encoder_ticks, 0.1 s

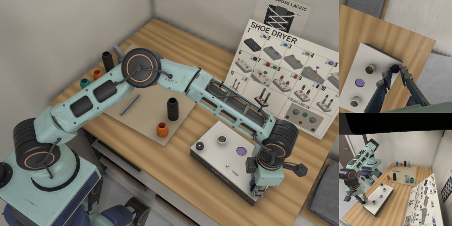R joints 35 59 -55 72 47 73 151, 299 -547 888, 0 0 -100, -88 -48 0, 25. Torso joints 304. Base. Camera -115 -528 1746, 49 33 -81, 52 -86 -4
2450,2714,1423,2862,2582,2873,3771,25,304,0,0,2048

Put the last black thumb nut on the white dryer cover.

2442,2724,1406,2860,2599,2881,3885,40,304,0,0,2048
